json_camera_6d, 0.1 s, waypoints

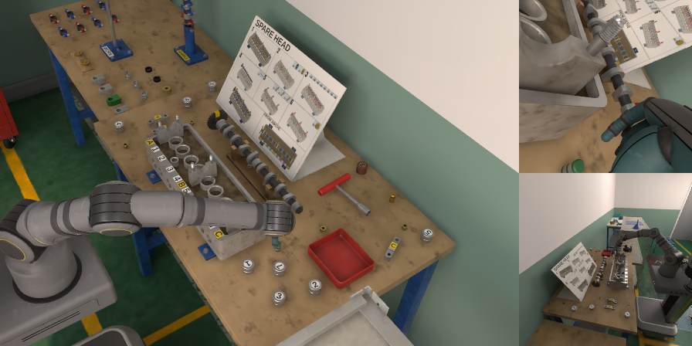R 46 148 1313, -2 70 71, 29 -68 67, 30, tips 13 10 105, 13 69 105, 5 36 62. Base. Camera 1101, 2 -70 -72
{"arm": {"position": [0.046, 0.148, 1.313], "rotation": [-0.956, -0.222, 0.192, 0.293, -0.679, 0.673], "gripper": 0.030, "thumb": [0.013, 0.010, 0.105], "index": [0.013, 0.069, 0.105], "middle": [0.005, 0.036, 0.062]}, "base": [0.000, 0.000, 0.000]}

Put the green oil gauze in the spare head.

{"arm": {"position": [0.046, 0.147, 1.314], "rotation": [-0.953, -0.225, 0.202, 0.302, -0.677, 0.671], "gripper": 0.030, "thumb": [0.013, 0.009, 0.105], "index": [0.013, 0.069, 0.105], "middle": [0.005, 0.036, 0.063]}, "base": [-0.001, 0.000, 0.000]}
